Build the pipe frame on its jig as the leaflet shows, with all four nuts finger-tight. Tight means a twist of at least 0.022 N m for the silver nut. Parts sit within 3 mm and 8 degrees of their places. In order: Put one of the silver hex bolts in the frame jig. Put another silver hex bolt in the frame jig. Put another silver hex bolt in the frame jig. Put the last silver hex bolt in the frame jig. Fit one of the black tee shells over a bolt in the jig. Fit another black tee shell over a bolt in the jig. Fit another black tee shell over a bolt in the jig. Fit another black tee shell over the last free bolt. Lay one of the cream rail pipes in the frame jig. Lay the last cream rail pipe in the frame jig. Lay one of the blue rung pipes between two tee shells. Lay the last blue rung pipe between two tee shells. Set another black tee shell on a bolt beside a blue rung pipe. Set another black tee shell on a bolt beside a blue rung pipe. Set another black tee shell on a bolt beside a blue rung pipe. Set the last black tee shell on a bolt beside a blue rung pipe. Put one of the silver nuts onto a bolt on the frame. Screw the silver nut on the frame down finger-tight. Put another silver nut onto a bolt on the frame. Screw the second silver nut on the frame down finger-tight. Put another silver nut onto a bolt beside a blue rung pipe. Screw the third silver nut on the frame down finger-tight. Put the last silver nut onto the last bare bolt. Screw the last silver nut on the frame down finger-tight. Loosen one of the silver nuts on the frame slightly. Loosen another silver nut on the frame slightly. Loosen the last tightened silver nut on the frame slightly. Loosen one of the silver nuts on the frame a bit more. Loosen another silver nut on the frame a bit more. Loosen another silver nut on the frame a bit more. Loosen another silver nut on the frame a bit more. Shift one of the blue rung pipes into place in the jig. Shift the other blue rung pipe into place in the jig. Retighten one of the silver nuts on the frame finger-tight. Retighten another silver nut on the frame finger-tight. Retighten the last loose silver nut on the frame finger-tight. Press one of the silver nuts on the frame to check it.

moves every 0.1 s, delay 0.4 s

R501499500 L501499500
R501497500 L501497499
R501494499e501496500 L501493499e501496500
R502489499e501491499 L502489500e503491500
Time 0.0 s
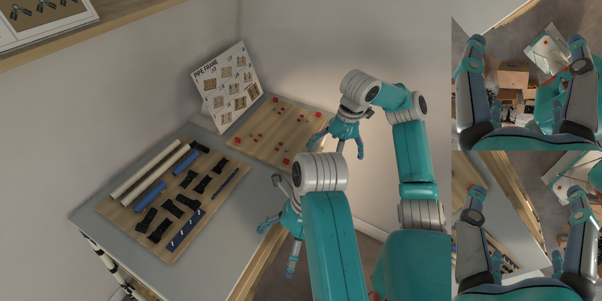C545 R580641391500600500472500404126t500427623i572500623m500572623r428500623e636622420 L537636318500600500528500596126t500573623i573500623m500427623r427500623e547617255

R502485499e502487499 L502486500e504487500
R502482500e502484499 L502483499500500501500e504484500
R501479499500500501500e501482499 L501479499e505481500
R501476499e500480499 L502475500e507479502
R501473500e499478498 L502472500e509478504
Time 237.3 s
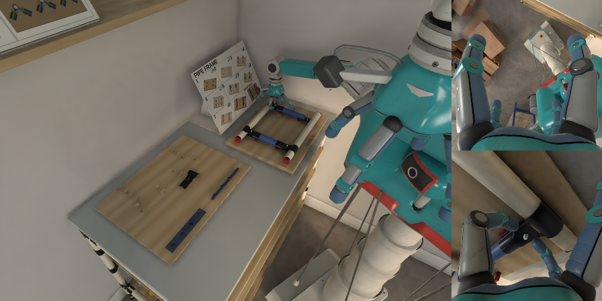C545 R558697527510599494556500583034t500475611i598500606m500523611r402500606e605627483 L545559301500600500445500583126t500573623i573500623m500427623r427500623e605539279

hold
R500497500i502500498
R500489500501501501500
R501480500501501502500
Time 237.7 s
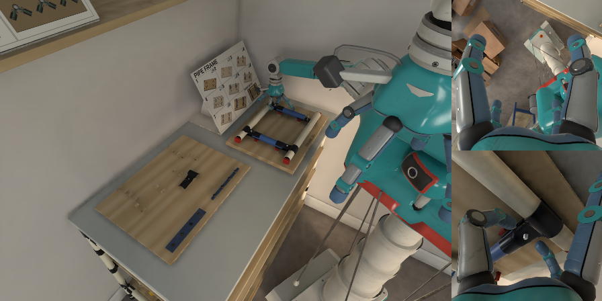C545 R558697527510599494556500583041t500473611i595500609m500527611r404500608e605627483 L545559301500600500445500583126t500573623i573500623m500427623r427500623e605539279

R502473500503500504500
R501470500504500506500e520494498
R501475500503500506500e516501495
R500482500502500504500e510502496
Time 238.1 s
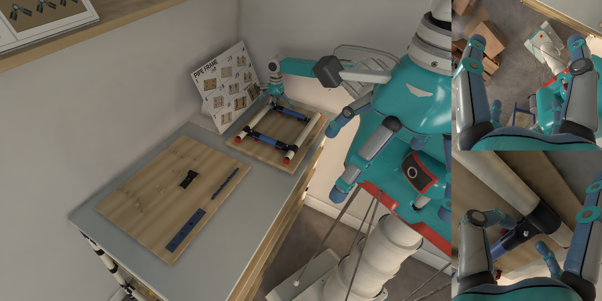C545 R558692527508600495556500583041t500473611i595500610m500527611r404500608e607625483 L545559301500600500445500583126t500573623i573500623m500427623r427500623e605539279

R499491500
R500496500
R501498500500500500500
hold
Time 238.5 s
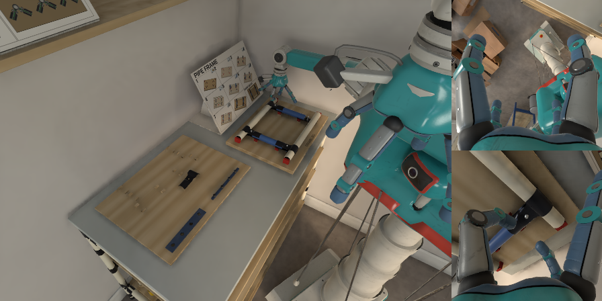C545 R558682527500600500556500583041t500473611i595500610m500527611r404500608e614624482 L545559301500600500445500583126t500573623i573500623m500427623r427500623e605539279

R499499498500499500500
R492498489500495500500
R483497477500489500500
R473496464500483500500
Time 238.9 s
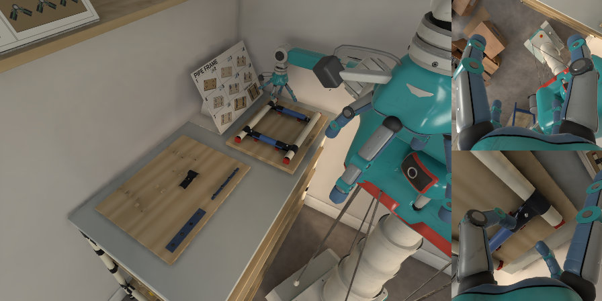C545 R558682527500600500556500583041t500473611i595500610m500527611r404500608e614624482 L545559301500600500445500583126t500573623i573500623m500427623r427500623e605539279

R465495455500479500500
R462495450500477500500
R462495448499476500500
R462496447499476500500
